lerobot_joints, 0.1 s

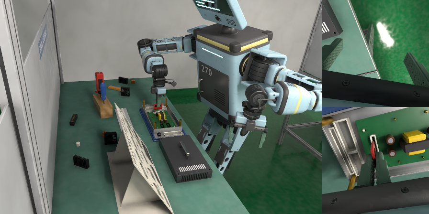R joints 89 42 -96 125 74 -84 96, 335 -154 81, -1 0 -100, 20 98 0, 6. L joints 109 102 -96 133 89 -91 79, 262 451 184, 1 1 -100, -74 68 0, 110. Torso joints 500. Base. Camera 1036 1076 806, -45 -76 -46, -88 48 6
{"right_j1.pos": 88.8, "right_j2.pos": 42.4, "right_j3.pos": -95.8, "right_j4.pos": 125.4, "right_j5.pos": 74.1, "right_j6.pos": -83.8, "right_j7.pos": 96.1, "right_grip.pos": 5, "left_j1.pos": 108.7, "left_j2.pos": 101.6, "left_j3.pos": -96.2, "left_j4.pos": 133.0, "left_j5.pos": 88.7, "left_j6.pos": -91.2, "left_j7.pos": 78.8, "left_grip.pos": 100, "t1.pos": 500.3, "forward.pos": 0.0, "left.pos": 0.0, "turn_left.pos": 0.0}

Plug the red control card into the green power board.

{"right_j1.pos": 88.6, "right_j2.pos": 42.4, "right_j3.pos": -95.7, "right_j4.pos": 125.3, "right_j5.pos": 74.2, "right_j6.pos": -83.7, "right_j7.pos": 96.5, "right_grip.pos": 0, "left_j1.pos": 108.7, "left_j2.pos": 101.6, "left_j3.pos": -96.2, "left_j4.pos": 133.0, "left_j5.pos": 88.7, "left_j6.pos": -91.2, "left_j7.pos": 78.8, "left_grip.pos": 100, "t1.pos": 500.3, "forward.pos": -0.1, "left.pos": 0.1, "turn_left.pos": 0.0}
